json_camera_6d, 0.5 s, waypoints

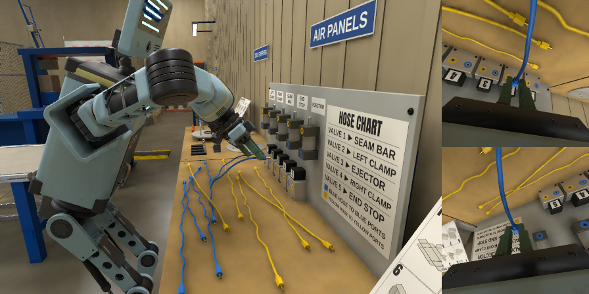R 125 25 870, 66 74 9, 16 -25 95, 14. L 118 28 1240, 63 66 40, -32 -24 92, 14. Base. Camera 466, -3 -97 -26
{"right": {"position": [0.125, 0.025, 0.870], "rotation": [-0.734, 0.617, 0.285, 0.157, -0.254, 0.954], "gripper": 0.014}, "left": {"position": [0.118, 0.028, 1.240], "rotation": [-0.701, 0.710, -0.065, -0.325, -0.237, 0.916], "gripper": 0.014}, "base": [0.000, 0.000, 0.000]}

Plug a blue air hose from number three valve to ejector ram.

{"right": {"position": [0.182, 0.016, 0.898], "rotation": [-0.737, 0.669, 0.101, -0.094, -0.249, 0.964], "gripper": 0.000}, "left": {"position": [0.159, 0.086, 1.221], "rotation": [-0.738, 0.669, 0.089, -0.113, -0.252, 0.961], "gripper": 0.000}, "base": [0.000, 0.000, 0.000]}
